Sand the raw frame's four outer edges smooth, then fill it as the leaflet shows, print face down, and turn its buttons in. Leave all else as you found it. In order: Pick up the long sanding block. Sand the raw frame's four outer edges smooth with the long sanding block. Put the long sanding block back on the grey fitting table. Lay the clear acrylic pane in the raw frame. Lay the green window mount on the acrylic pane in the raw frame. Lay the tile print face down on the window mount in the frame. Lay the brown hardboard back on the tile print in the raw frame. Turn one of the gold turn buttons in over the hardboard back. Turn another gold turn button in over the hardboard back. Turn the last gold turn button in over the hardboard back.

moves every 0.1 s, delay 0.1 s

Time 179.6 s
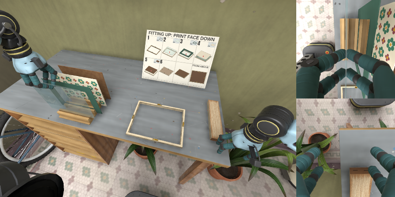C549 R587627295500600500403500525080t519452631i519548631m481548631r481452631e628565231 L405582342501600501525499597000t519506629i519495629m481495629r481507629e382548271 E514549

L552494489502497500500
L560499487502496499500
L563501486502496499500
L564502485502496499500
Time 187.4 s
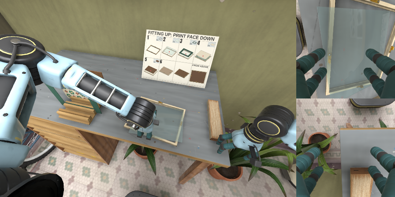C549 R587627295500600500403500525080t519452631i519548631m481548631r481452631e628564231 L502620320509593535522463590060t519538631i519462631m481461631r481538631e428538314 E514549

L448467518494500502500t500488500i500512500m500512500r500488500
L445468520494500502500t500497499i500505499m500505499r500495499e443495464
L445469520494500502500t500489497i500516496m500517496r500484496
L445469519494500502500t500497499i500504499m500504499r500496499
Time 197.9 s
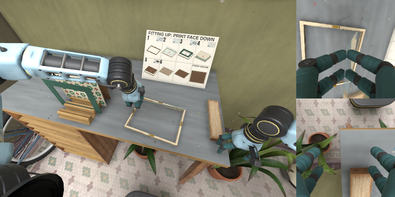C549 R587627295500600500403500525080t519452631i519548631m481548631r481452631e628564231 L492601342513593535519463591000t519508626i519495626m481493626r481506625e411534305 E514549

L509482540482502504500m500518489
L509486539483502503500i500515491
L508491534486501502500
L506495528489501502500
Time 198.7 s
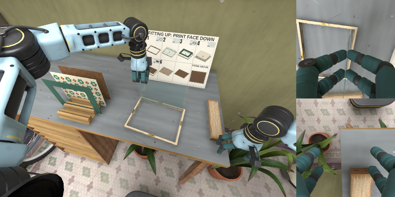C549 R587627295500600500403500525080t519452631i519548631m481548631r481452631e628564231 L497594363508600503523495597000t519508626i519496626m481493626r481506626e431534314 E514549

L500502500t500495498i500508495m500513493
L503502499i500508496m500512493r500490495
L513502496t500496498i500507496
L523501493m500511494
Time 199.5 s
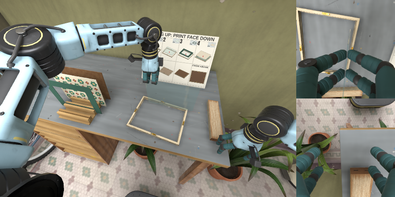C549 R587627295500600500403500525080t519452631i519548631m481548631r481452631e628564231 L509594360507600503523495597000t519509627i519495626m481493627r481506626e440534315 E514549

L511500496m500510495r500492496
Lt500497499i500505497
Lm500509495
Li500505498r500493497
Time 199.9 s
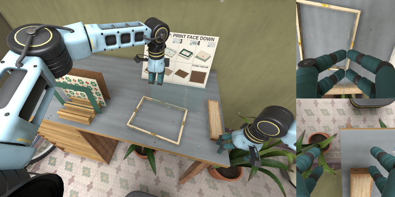C549 R587627295500600500403500525080t519452631i519548631m481548631r481452631e628564231 L513593359507600503523495597000t519509627i519495626m481493627r481506626e445534316 E514549

hold
L499500499t500498499i500503498m500506496r500495497
Lt500499500i500501499m500502499r500498499
Lt500501500i500499500m500499500r500501500
Lt500503500i500497500m500497500r500503500
Lt500505500i500496500m500496500r500505500
hold
Li500496501m500497501r500503501
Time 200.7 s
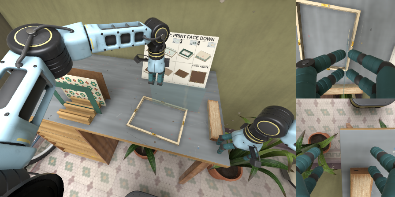C549 R587627295500600500403500525080t519452631i519548631m481548631r481452631e628564231 L513594359507600503523495597004t519512627i519492626m481490627r481509626e444534316 E514549

Lr500502501
L499499499501501500500
L499501498504503498500
L500502498506506497500
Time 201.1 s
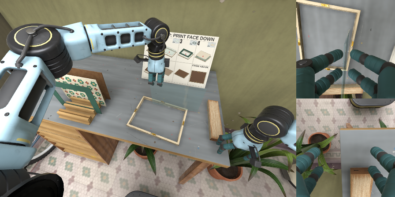C549 R587627295500600500403500525080t519452631i519548631m481548631r481452631e628564231 L513594359507600504524495597010t519514627i519488627m481487628r481512627e444534316 E514549

L502502497506505497500
L506501496t500501501i500498501m500498501r500502501e503498500
L517500494t500502501i500497501m500497501r500503501e515497500
L528498491t500502501i500497501r500503501
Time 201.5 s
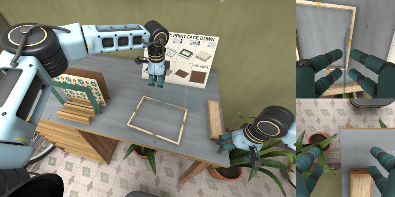C549 R587627295500600500403500525080t519452631i519548631m481548631r481452631e628564231 L515594358510599509529488595011t519515628i519487628m481486628r481513628e442534315 E514549

L534497488r500502501
L533497488t500501501
L524497491
L514498494
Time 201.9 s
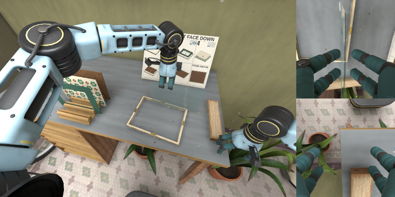C549 R587627295500600500403500525080t519452631i519548631m481548631r481452631e627564231 L526594355510599509529489595016t519517629i519485628m481484628r481516629e451533315 E514549

hold
hold
hold
Lt500498502i500500503m500500503r500499503
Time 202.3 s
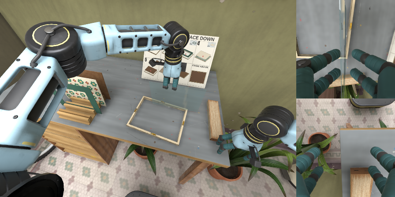C549 R587627295500600500403500525080t519452631i519548631m481548631r481452631e628564231 L529594354510599509529488595016t519517629i519485628m481484628r481516629e454533315 E514549

Lt500502501i500497502m500497502r500502502
Lt500497499i500505499m500506499r500494499
Lt500496501i500503501m500503501r500496501
Lt500498501r500497501
Lt500498501i500501501m500502501r500498501
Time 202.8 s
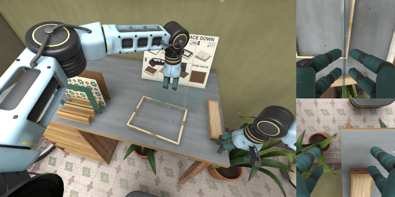C549 R587627295500600500403500525080t519452631i519548631m481548631r481452631e628564231 L529594354510599509529488595011t518514631i519487630m481487630r481512630e454533315 E514549

hold
Lt500493497i500510496m500510496r500489495
Lt500497500i500503500m500502500r500499500
Lt500496499i500506498m500506498r500494498
Lt500494497i500510495m500511495r500489495
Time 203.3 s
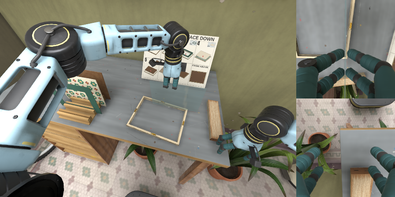C549 R587627295500600500403500525080t519452631i519548631m481548631r481452631e628564231 L529594354510599509529488595003t518510630i519491629m481491630r481507629e454533315 E514549

Lt500496498i500506497m500508496r500492496
Lt500496498i500506497m500508496r500491496
Lt500492496i500512494m500515492r500485492
Lt500491496i500514493m500517491r500483491
hold
hold
Li500514493
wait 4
L498498499
hold
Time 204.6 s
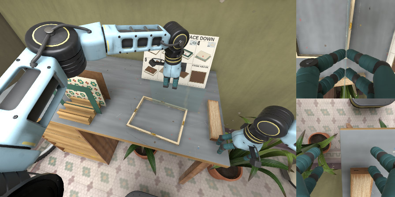C549 R587627295500600500403500525080t519452631i519548631m481548631r481452631e628564230 L529594354510599509529488595000t518507629i519494628m481493629r481506629e454533315 E514549

hold
hold
L498493499
L497487498
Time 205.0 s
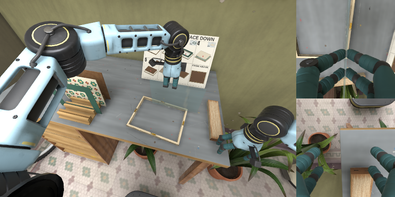C549 R587627295500600500403500525080t519452631i519548631m481548631r481452631e628564230 L529593354510599509529488595000t518507629i519494628m481493629r481506629e454533315 E514549

L491485494501497501500
L482488490502493502500
L472494484504489503500
L466500481505486503500
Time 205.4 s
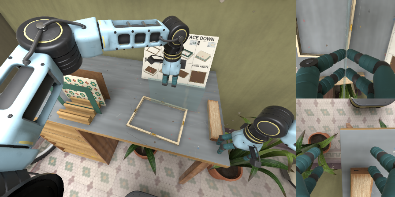C549 R587627295500600500403500525080t519452631i519548631m481548631r481452631e627564230 L526589353509599511526487596000t518507629i519494628m481493629r481506629e451530314 E514549

L469504483504488503500
L478507487503491502500
L488505493
hold
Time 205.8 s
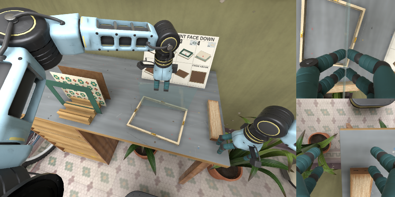C549 R587627295500600500403500525080t519452631i519548631m481548631r481452631e628564231 L517590348504598517512482598000t518507629i519494628m481493629r481506629e442527313 E514549

hold
hold
hold
L499502499500499500500
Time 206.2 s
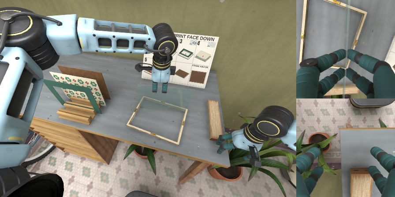C549 R587627295500600500403500525080t519452631i519548631m481548631r481452631e628564231 L515591347503598518511482598000t518507629i519494628m481493629r481506629e441527313 E514549

L500505499501499500500r500483490
L500506499
L500505501501500500500
L500503505501503500500
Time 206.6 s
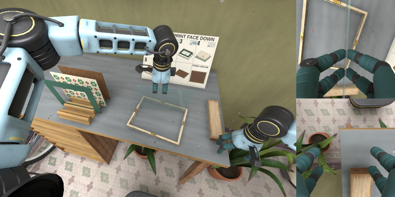C549 R587627295500600500403500525080t519452631i519548631m481548631r481452631e628564231 L515593347503598518510482598000t518507629i519494628m481493629r481506629e441527313 E514549

L501501511500507500500
L502499516500511500500
L502499518500512500500
L502499518501512499500
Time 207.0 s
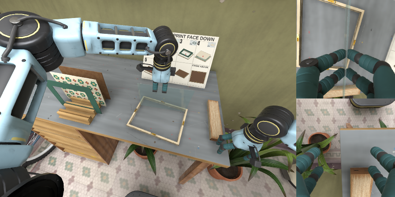C549 R587627295500600500403500525080t519452631i519548631m481548631r481452631e628564231 L516593350504598518517482597000t518507629i519494628m481493629r481506629e443529314 E514549

L502499517501511499500
L502499514501509500500
L502500511501507500500
L502502507
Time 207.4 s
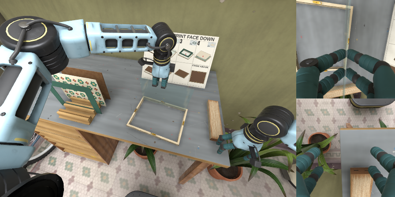C549 R587627295500600500403500525080t519452631i519548631m481548631r481452631e628564230 L517593357506598517530482594000t518507629i519494628m481493629r481506629e445531315 E514549

L501503504
hold
L499501500
hold
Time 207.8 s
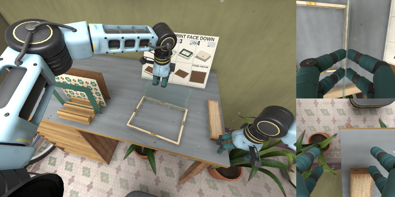C549 R587627295500600500403500525080t519452631i519548631m481548631r481452631e628564230 L518594359507598518533481592000t518507629i519494628m481493629r481506629e446532315 E514549

hold
L496498494505502498500t500496499i500507497m500509496r500491496
L494497488510504497500t501500500i500499500m500500501r500501500
L492499483510503497500t500502500i500498500m500498500r500502500
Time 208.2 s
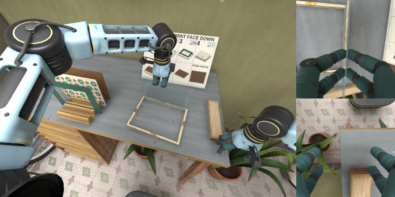C549 R587627295500600500403500525080t519452631i519548631m481548631r481452631e628564231 L518594359508598519533479592000t518507629i519494628m481493629r481506629e445532315 E514549

L492502482507502498500t500500499i500500499m500500499r500500499e482491495
L491506481506501498500t500502499i500499499m500498499r500501499
L491510480506500498500t500501500i500500499m500499500r500500499
L490514477505500498500t500514501i500485501m500486501r500516501
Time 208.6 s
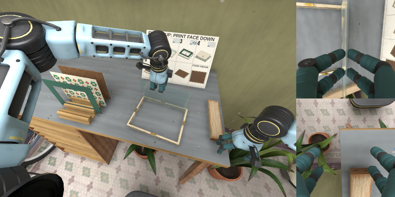C549 R587627295500600500403500525080t519452631i519548631m481548631r481452631e628564231 L516595353511595529535468588001t519509629i519492628m481491629r481508629e438528314 E514549

L489519475503500498500t500509502i500488503m500491502r500511502
L489524473t500519501i500479502m500481501r500520501
L488529472501500499500t500526501i500474501m500474501r500526501
L488533472t500526501i500474501m500472500r500527501
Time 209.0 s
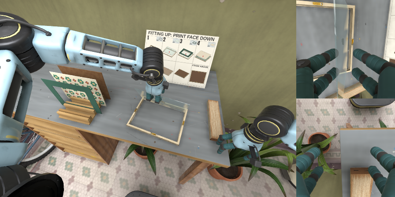C549 R587627295500600500403500525080t519452631i519548631m481548631r481452631e628564231 L513601345514593534535463586027t519522630i519478631m481479631r481521630e432529313 E514549

L488537473m500478499r500519500
L490538477m500489500
L492538481i500496500m500497500e504513504
L494536486i500498500
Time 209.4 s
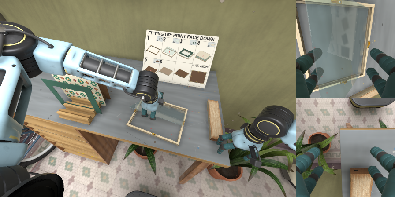C549 R587627295500600500403500525080t519452631i519548631m481548631r481452631e628564231 L509614336514593535534462586077t519547631i519454632m481452631r481546631e430533314 E514549

L496533490i500498499
L497525492i500499499
L496517493
L496509492i500501500m500501500
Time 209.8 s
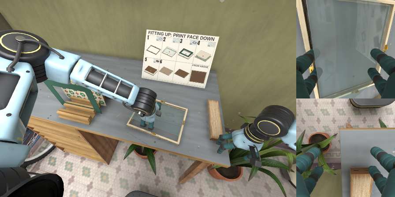C549 R587627295500600500403500525080t519452631i519548631m481548631r481452631e628564231 L507625332514593535534462586080t519548631i519451631m481451631r481548631e432538315 E514549

L495503490
L494501487
L494498486
L495492490
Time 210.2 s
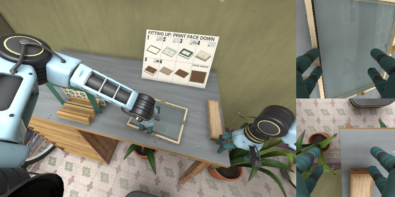C549 R587627295500600500403500525080t519452631i519548631m481548631r481452631e628564231 L506627329514593535534462586080t519548631i519452631m481451631r481548631e432539315 E514549

L496484495t500495500i500507500m500506500r500494500
L491474500499500501500t500489500i500513500m500512500r500488500
L482466504498499501500t500489500i500512500m500512500r500488500e477480489
L468464509496499501500t500489500i500512500m500512500r500488500e463480482
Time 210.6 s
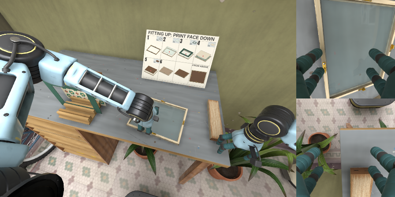C549 R587627295500600500403500525080t519452631i519548631m481548631r481452631e628564231 L504623327514593535534463586069t519543631i519457631m481457631r481543631e429537314 E514549

L456466512495498502500t500488500i500512500m500512500r500488500
L448468514494498502500t500488500i500512500m500512500r500488500
L445468515494498502500t500497499i500504499m500504499r500496499
L444468516494498502500t500492498i500512498m500512498r500488498
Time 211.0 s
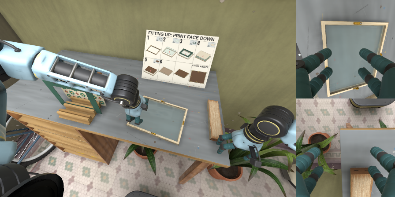C549 R587627295500600500403500525080t519452631i519548631m481548631r481452631e628564231 L491611331512595530533468588040t519528632i519472631m481471631r481529631e414532306 E514549

L445468516494498503500t500497499i500503499m500504499r500497499
L445469516494498503500t500491499i500511498m500511498r500489498
L445469515494498503500t500499500i500502500m500502500r500498500e471507470
L445469515494497503500t500502501i500498501m500498501r500502501
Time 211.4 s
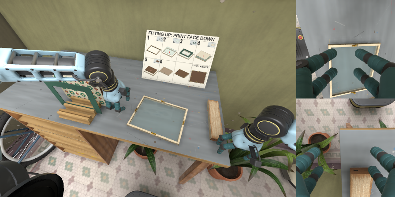C549 R587627295500600500403500525080t519452631i519548631m481548631r481452631e628564231 L472600337509597524532474591026t519521630i519479630m481479630r481521630e398534294 E514549

L445469515494497503500
L444471516494497503500
L443474516494498503500
L441480517494498503500
